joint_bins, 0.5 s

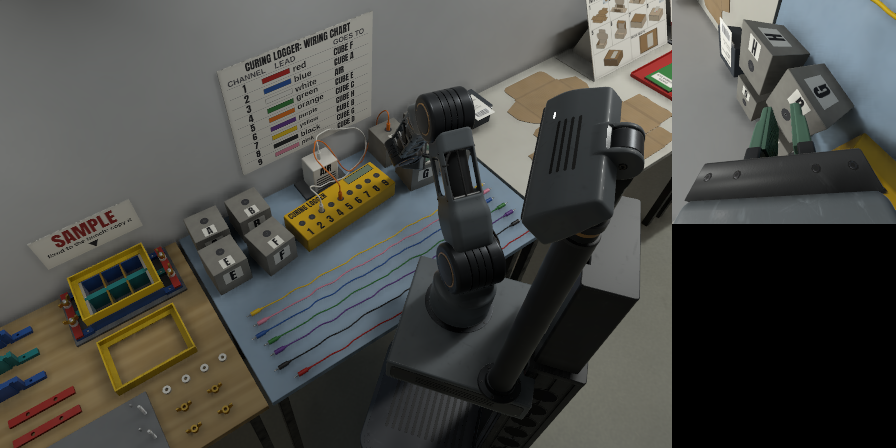R joints 53 34 116 -97 36 30, 262 -458 151, -20 -72 -67, -15 69 -70, 19. Torso joints 549. Base. Camera 79 667 1242, 24 -57 -78, -94 -34 -4

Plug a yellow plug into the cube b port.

148 140 125 112 145 70 50 128 128 128 128
